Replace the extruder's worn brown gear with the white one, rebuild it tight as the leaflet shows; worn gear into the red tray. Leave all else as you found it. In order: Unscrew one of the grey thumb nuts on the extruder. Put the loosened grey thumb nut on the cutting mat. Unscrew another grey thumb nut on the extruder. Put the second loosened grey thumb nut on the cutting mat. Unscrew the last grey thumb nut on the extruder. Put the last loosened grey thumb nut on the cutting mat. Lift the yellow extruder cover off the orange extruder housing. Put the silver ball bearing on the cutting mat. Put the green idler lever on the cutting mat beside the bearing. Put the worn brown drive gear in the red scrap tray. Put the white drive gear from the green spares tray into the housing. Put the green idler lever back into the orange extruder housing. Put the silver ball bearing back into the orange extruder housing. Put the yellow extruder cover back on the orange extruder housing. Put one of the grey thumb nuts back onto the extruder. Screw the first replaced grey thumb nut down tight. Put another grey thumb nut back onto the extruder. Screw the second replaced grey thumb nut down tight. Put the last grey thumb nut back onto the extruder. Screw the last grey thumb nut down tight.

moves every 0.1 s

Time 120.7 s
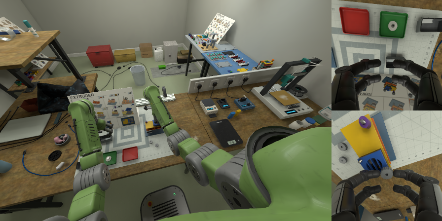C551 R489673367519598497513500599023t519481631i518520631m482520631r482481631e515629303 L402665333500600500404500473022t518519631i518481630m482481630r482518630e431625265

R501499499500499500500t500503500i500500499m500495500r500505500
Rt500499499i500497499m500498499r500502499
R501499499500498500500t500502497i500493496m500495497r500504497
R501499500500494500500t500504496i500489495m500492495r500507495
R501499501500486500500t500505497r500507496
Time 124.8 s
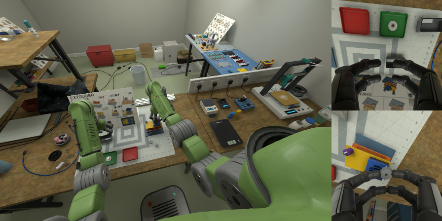C551 R488670364511598485579500561019t518482631i518517631m482508627r482492627e516610305 L402665333500600500404500473022t518519631i518481630m482481630r482518630e431625265

R501498499t501506497i499490495m500499500
R501494499t500507496i499489494m500498499r500502499
R501489498i499488494e499490501
R501484498500502500500i499488494e499485501
R500482497500505500500i499488494
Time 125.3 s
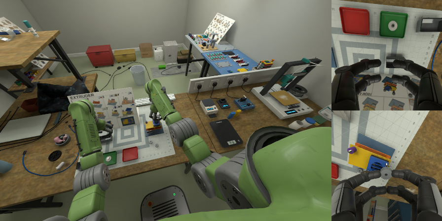C551 R488665364511598485581500559019t518482630i518517631m482507627r482493626e516606304 L402665333500600500404500473022t518519631i518481630m482481630r482518630e431625265

R500487493500515500500
R499495489500526500500
R498499485500539500500
R497500483499549500500
R497500482499554500500e510518487
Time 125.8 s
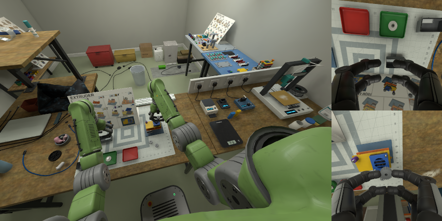C551 R486663358500598481600500499019t518482630i518517631m482507627r482493626e519610301 L402665333500600500404500473022t518519631i518481630m482481630r482518630e431625265

R496499483500556500500e511518485
R496499484500556500500e511519482 Le499500502
R497499486499556500500i499488494
R498500488499557500500i499488494
R498500489499557500500i499488494
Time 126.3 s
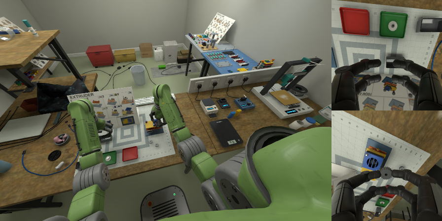C551 R483662351484598491551500414019t518482630i518517631m482507627r482493626e525620291 L402664333500600500404500473022t518519631i518481630m482481630r482518630e431624265

R499500489499557500500i499488494
R501500490500556500500i498488494
R503500490500557500500i498488494
R505499490500557500500i498488494
R506499490499557500500i498488494
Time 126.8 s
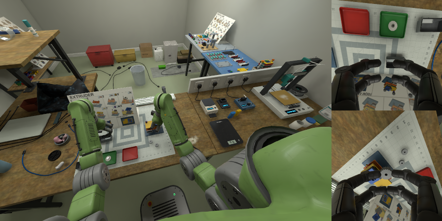C551 R484662347483598509453501412019t518482630i518517631m482507627r482493626e528633280 L402664333500600500404500473022t518519631i518481630m482481630r482518630e431624265

R507499490500555500500i498488494
R507500489500552500500i498488494
R508501490500546500500i498488494
R506505492500534500500i498488494
R504512494499522500500i498488494
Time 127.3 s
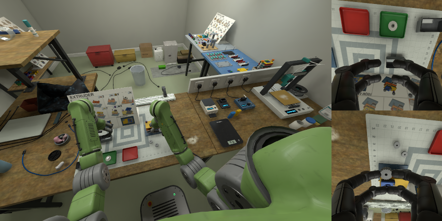C551 R488663343495598519404500472019t518482630i518517631m482507627r482493626e529638274 L402664333500600500404500473022t518519631i518481630m482481630r482518630e431624265

R503525497499511500500i498488494e504508492
R502538499i498488494
R501549499i498488494
R500552499i498488494
R500546499i498488494
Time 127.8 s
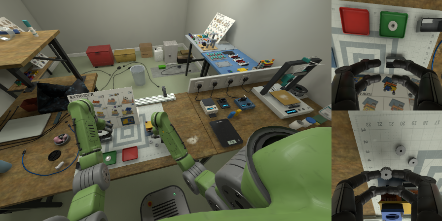C551 R488686342497598518402501478019t518482630i518517631m482507627r482493626e532644270 L402664333500600500404500473022t518519631i518481630m482481630r482518630e431624265

R500534499501500501500i498488494
R501522499i498488494
R501514498i498488494
R501510499i498488494
R500507499i498488494
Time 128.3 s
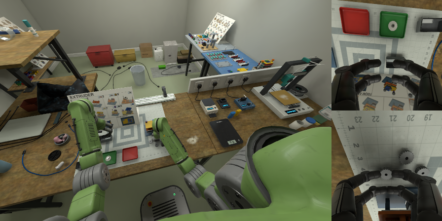C551 R488696342496598518402500478019t518482630i518517631m482507627r482493626e533646267 L402664333500600500404500473022t518519631i518481630m482481630r482518630e431624265

R501503500i497488494
R501501499t501507497i497488494
Ri497488494
Ri497488494
Ri497488494
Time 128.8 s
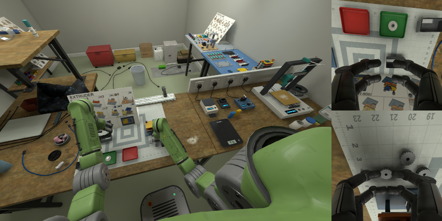C551 R488696342496598518402500478019t519482631i518517631m482507627r482493626e533647267 L402664333500600500404500473022t518519631i518481630m482481630r482518630e431624265

Ri497488494
Rt500505498i498491496
Rt500502499i499497499m500499500r500501500
Rt500499500i500501500m500501500r500499500
Rt500499500m500502500r500498500
Rt500498500i500502500m500502500r500497500
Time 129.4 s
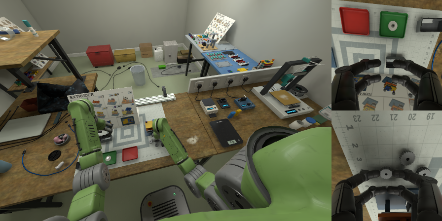C551 R488696342496598518402500478022t519480631i518518631m482508627r482492627e533647267 L402664333500600500404500473022t518519631i518481630m482481630r482518630e431624265

Rt500498499i500502499m500503500r500497500
Rt500495500i500505500m500508501r500492501
Rt500496500i500506500m500512503r500489503
Rt499498500i500503500m500511503r500490503
Rr500493503
